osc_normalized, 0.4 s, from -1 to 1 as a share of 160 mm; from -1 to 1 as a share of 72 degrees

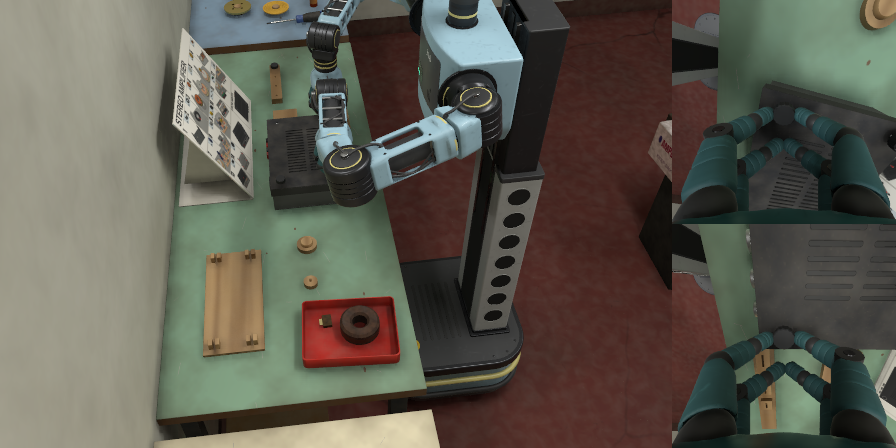R 333 -225 918, 0 0 -100, 100 1 0, 19, tips 18 -18 130, 19 17 131, -19 8 127, -19 -6 127. L 338 14 918, 0 0 -100, 97 25 0, 19, tips 18 17 130, 19 -18 131, -19 -7 127, -19 7 127. Base. Camera 428 1248 2030, -5 -68 -73, -99 11 -4

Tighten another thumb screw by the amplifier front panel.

[-0.070, 0.057, 0.002, -0.001, 0.000, -0.680, 0.93, 0.000, 0.000, 0.000, 0.000, 0.000, 0.000, 0.000, 0.000, 0.000, 0.000, 0.000, 0.000, -0.089, 0.036, 0.000, 0.000, 0.000, -0.669, 0.93, 0.000, 0.000, 0.000, 0.000, 0.000, 0.000, 0.000, 0.000, 0.000, 0.000, 0.000, 0.000, 0.000, 0.000, 0.000]
